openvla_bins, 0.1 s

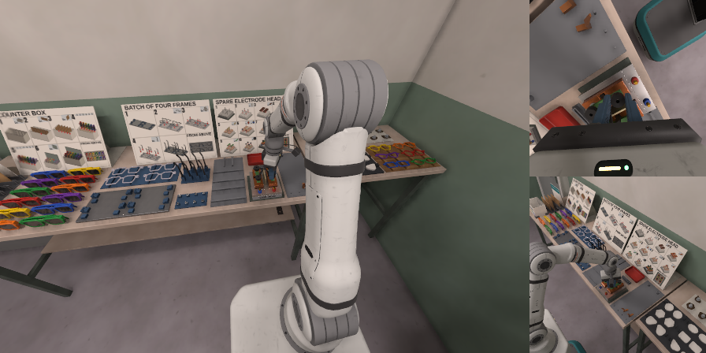R 34 -9 755, 0 71 70, -31 67 -68, 25. Base. Camera 616, 0 -71 -70

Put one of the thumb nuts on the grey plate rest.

128 128 128 128 99 99 39 128 128 128
